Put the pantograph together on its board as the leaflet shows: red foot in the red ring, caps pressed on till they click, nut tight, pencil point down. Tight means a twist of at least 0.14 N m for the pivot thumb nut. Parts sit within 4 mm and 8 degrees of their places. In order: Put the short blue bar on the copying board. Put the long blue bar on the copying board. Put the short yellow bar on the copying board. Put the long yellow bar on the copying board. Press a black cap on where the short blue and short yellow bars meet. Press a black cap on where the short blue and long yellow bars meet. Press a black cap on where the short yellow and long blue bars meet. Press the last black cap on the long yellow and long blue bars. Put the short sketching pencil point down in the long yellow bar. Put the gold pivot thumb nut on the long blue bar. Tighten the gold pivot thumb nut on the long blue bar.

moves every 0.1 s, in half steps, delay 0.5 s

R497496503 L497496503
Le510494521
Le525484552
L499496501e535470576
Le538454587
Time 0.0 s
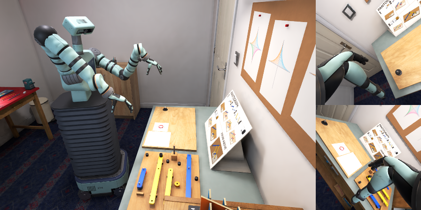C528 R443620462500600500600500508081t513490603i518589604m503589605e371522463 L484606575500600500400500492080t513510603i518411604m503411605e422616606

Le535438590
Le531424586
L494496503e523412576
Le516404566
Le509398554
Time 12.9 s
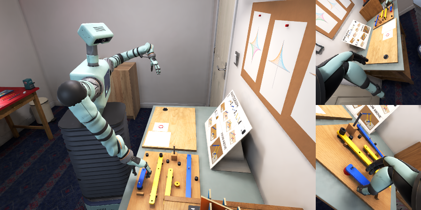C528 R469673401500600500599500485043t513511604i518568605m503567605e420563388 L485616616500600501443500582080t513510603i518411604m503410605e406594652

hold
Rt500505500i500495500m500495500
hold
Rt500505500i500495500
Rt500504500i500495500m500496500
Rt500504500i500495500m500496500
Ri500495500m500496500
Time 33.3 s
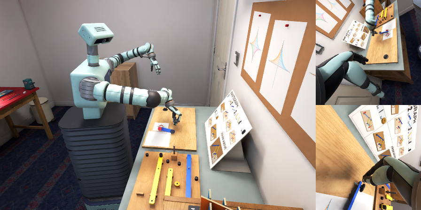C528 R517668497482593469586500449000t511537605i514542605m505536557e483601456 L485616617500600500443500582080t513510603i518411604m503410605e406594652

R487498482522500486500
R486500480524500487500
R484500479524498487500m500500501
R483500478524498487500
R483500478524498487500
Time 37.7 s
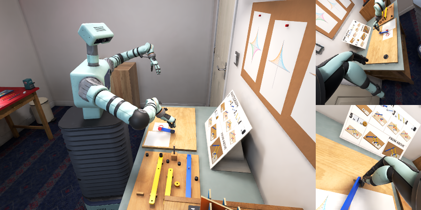C528 R511668489513597522588499453000t511536605i514542605m505536561e470608419 L485616616500600501443500582080t513510603i518411604m503410605e406594652

R501506496t502506498
R499506499501498499500t502507498
R497504500t502505499i501495499
R497502500t502504499m500500501
R496502499t502503499i500498499m500500502
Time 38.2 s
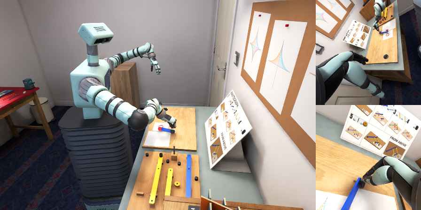C528 R512669489513596527589501454000t511537604i514542605m506536558e469608418 L485616617500600501443500582080t513510603i518411604m503410605e406594652

R496502496t502501500i500501500m500500503
R497502494m500500504
R499500493
R497502492t501502499
R496502493m500500501
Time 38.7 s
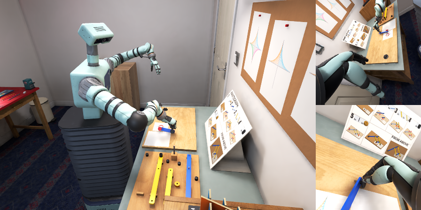C528 R512670489513595528590501456000t511536605i515541605m506536558e468609417 L485616616500600501443500582080t513510603i518411604m503410605e406594652

R496500493
R496498493
R496494493
R497494494
hold
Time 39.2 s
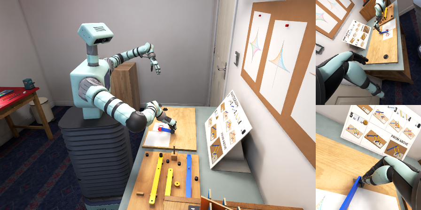C528 R512671487513595528590501456000t512534605i515541605m505536561e467609416 L485616616500600501443500582080t513510603i518411604m503410605e406594652

hold
hold
hold
hold
Rm500500501
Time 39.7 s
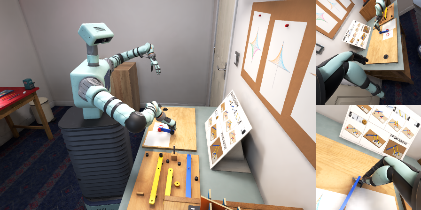C528 R511670486513595528590501456000t511534605i515541605m505536562e467609414 L485616616500600501443500582080t513510603i518411604m503410605e406594652

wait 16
Ri499500500
hold
Rt501505499i500497499m500500499
Rt502508498i501495498m500500498
Rt502507498m500500497
hold
Rt502507498i501494498m500500498
Rt502508498i501493498m500500498
R497500497t502507498i501494498m500500497
R497502497t501503499i500497499m500500499
R499504499t502501499i500501500m500500501
R497502497m500500503
R496500496t502503499i500499500m500500503
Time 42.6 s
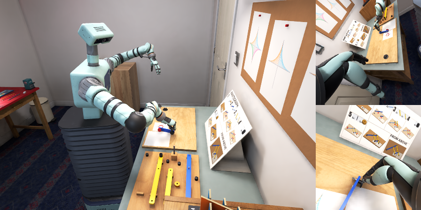C528 R511670486513595528590501456000t512536605i514542605m505536560e467609414 L485616616500600501443500582080t513510603i518411604m503410605e406594652

R497500494t501502500i499501500m500500503
R496500493t501504499i500499499
R496500493t501509498i501493498m500500499
R497500492t501509497i501492497m500500497
R497498492
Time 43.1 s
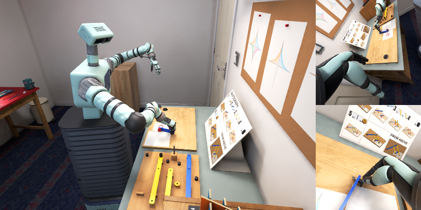C528 R511671486513595528590501456000t511535605i514541605m505536559e466609414 L485616616500600501443500582080t513510603i518411604m503410605e406594652

Rt502507498i501495498m500500497
R497500494t502507498i501494498
R496500493m500500498
Rt502506498i501494498m500501499
R497500494t502504499i501496499
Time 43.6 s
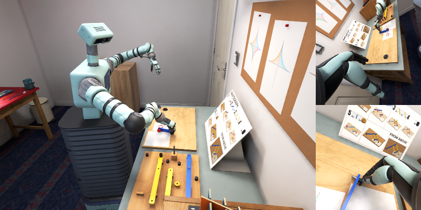C528 R511672485513595528590501456000t511536605i514542605m506536560e465609413 L485616616500600501443500582080t513510603i518411604m503410605e406594652

R496500493t502503499i500498499m500500502
R494500494m500500503
R496500496t502502499i500499500m500500503
R497500494t502502499i500501500m500500503
R497500494
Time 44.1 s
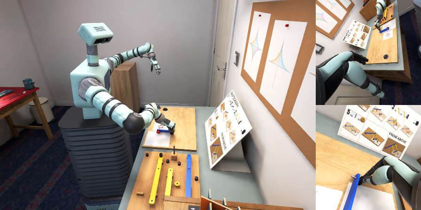C528 R510672484513595528590501456000t511536605i514542605m506537557e465609412 L485616616500600501443500582080t513510603i518411604m503410605e406594652

R497500494t501503499i500499500m500500502
R497500494t501503500i500501501
R497502494t501504499i500499500
R497502494t502506499i501497499m500500499
R496502496t502510497i501490496m500500497
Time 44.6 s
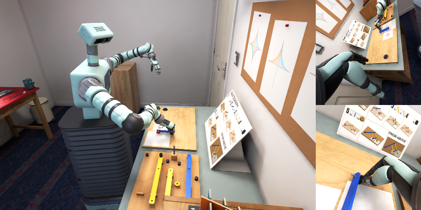C528 R509672482513595528590501456000t511535605i514541605m506537560e464609411 L485616616500600501443500582080t513510603i518411604m503410605e406594652

R496502496t502506498i501496498
R496502496i501496499m500500498
R496500496t502507498i501495499
R496498496t502508498i501493498m500500498
R497500494t502505499i500495499
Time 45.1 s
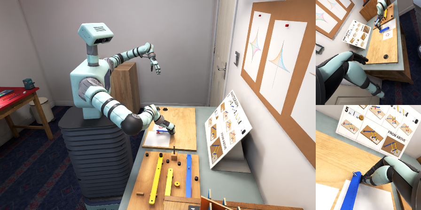C528 R509673481513595528590501456000t511535605i514542605m505537562e463609410 L485616616500600501443500582080t513510603i518411604m503410605e406594652

Rt502501500i499500500m500500501
R497500494i500501500m500500503
R497498492t502502499i500499500m500500503
R496498490t502504499m500500502
R494496492t502503499m500500502
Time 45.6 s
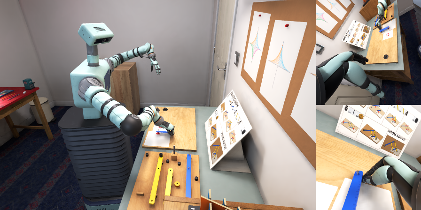C528 R508674480513595528590501456000t511536605i515541605m506537558e462609410 L485616616500600501443500582080t513510603i518411604m503410605e406594652

R494496492t502506498i501496498m500500501
R494494489m500500499
R494490489t502507498i501494498m500500498
R494486492t502508498i501493498m500500497
R494486494t502508497m500500497
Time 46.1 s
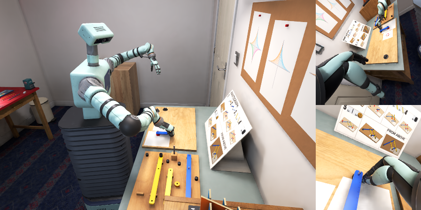C528 R508675478513595528590501456000t511535605i514542605m506537560e461609408 L485616616500600501443500582080t513510603i518411604m503410605e406594652

R496490496t502505498i501495498e503488500
Rt502502499i500498499
Rt502501500i499501500m500500502
Rm500500503
Rm500500503
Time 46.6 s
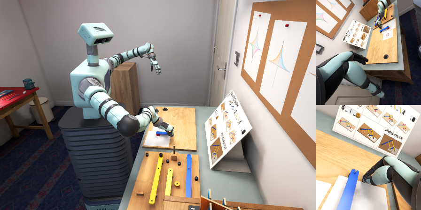C528 R507673476513595528590501456000t511537605i514542605m506537559e460607406 L485616616500600501443500582080t513510603i518411604m503410605e406594652

Rm500500503
hold
hold
hold
hold
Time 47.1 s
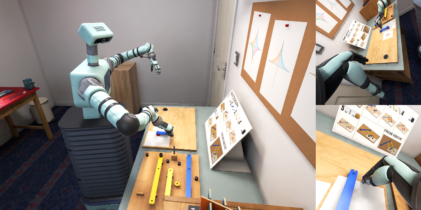C528 R506672476513595528590501456000t511534605i514540605m506537559e460606406 L485616616500600501443500582080t513510603i518411604m503410605e406594652

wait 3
R499484499497490503500
R499472499494478503500
R497472500493474504500
R497476500493474504500
R497484500494474503500
R497492500496474499500
R496494499497472497500
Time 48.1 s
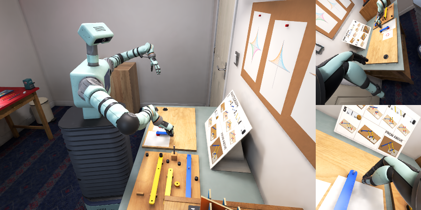C528 R506669476510596527593501463000t511534605i514541605m506537562e460602405 L485616616500600501443500582080t513510603i518411604m503410605e406594652

R496496499497472497500
R497496500497474497500
R497496500497474497500i500501500
R496496501497472497500
R496496501497472497500
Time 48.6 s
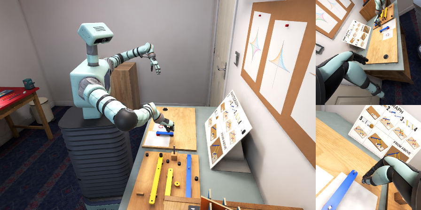C528 R506666476503597523599501485000t511534605i514541605m506537562e459598403 L485616616500600501443500582080t513510603i518411604m503410605e406594652

R496494501497474497500
R494494503497474497500
R494496503497474497500e504482501
R496498504497472497500
R496498504496472499500
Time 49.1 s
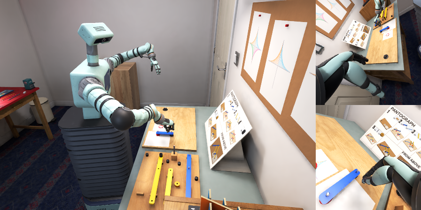C528 R505666476500598520599498512000t511534605i514541605m506537562e457595400 L485616616500600501443500582080t513510603i518411604m503410605e406594652

R494496503496474499500
R493496504497474497500
R494496506497474497500
R496496507497472497500
R496496507497472497500
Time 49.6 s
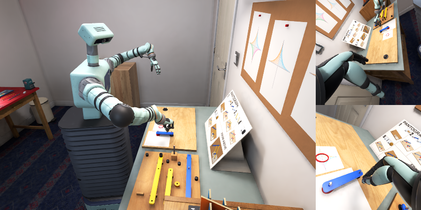C528 R504666478498599516593496537000t511534605i514541605m506537562e457591400 L485616616500600501443500582080t513510603i518411604m503410605e406594652

R494496506497474497500
R493496504497474497500
R493496504496472499500
R492498506496472499500
R493498507497474497500
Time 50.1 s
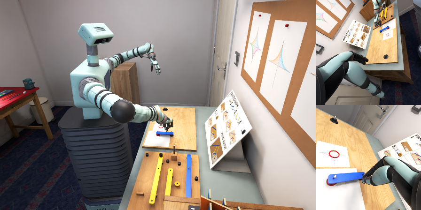C528 R503665479497599512580495560000t511534605i514541605m506537562e458587401 L485616616500600501443500582080t513510603i518411604m503410605e406594652

R494498509497474497500
R492498509496472499500e534448548
R492498509496472499500
R493496510497474497500e545422591 Le504502499
R494494509496474496500
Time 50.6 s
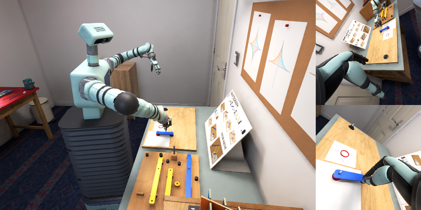C528 R501665481496600508562496579000t511534605i514541605m506537562e462580404 L485616616500600501443500582080t513510603i518411604m503410605e406594652

R492496506494474497500e529450582
R492500506494474497500e519476558
R490498507496472499500e513488541
R492500506496474499500
R494496503497484500500e506496517
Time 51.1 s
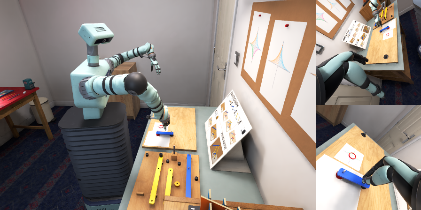C528 R500665483498600504540497592000t511534605i514541605m506537562e470565419 L485616616500600501443499582080t513510603i518411604m503410605e406594652

hold
hold
hold
hold
hold
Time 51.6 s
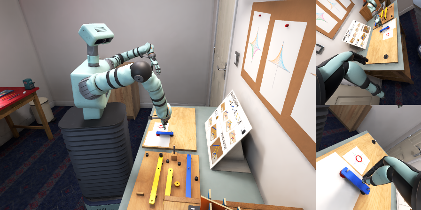C528 R499665485500600500516500599000t511534605i514541605m506537562e475558433 L485616616500600501443499582080t513510603i518411604m503410605e406595652

Rt502501500i499503501m500500501
R499498499t501491502i499511503m499501509
Rt500478502i500531503m498511528
Rt501464499i501537500m498536539
Rt501464496i503532497m499548531
Rt501475496i504518497m500541514
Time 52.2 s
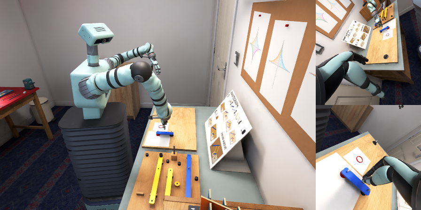C528 R499665485499600500515501599000t511534605i514541605m506537562e475558433 L485616616500600501443500582080t513510603i518411604m503410605e406595652

Ri503513497m500518502
Rm500508500
Rm500504499
hold
Rt500501501i500498501m500499500
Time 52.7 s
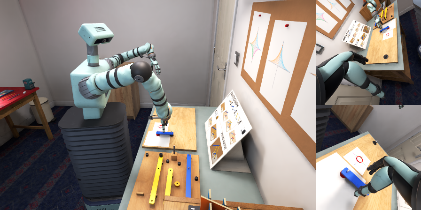C528 R499665485499600500515501599067t512498605i515579607m503575605e475558433 L485616616500600501443500582080t513510603i518411604m503410605e406595652

R499504499501500499500t500507501i500492501m500493500
R497510500t500512501i500489501m500488500
R497514500t500512501i500488500m500488500
R499514499i500490500m500488500
R497514497t500505499i500489500m500488500
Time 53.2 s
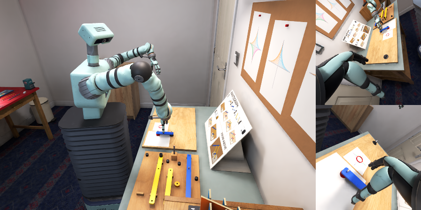C528 R499665485499600500515501599081t513490603i518589604m503589605e475558433 L485616616500600501443500582080t513510603i518411604m503410605e406595652

R499514499500500497500t500504498i500490500m500489500
R499514499t500508499i500496500m500495500
R497512497501500499500t500502500i500499500m500499500
R497512497t500504500i500495499m500497499
R499512499t500503500i500498500m500498500
